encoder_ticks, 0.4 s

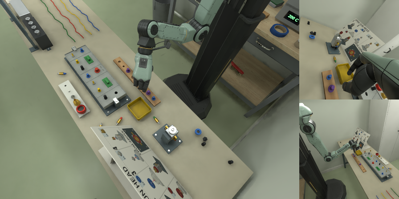R joints -6 6 113 28 -89 -41, 540 160 115, 4 3 -100, 59 81 5, 14, tips 20 33 149, 21 80 150, 8 52 89, -13 48 80. Torso joints 755. Camera 744 554 799, -24 -41 -88, -90 44 4
1979,2114,3331,2366,1035,1583,14,20,33,149,21,80,150,8,52,89,-13,48,80,755

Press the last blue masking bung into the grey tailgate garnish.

1925,2064,3277,2380,1117,1525,14,20,32,149,21,80,150,8,52,89,-13,48,80,755
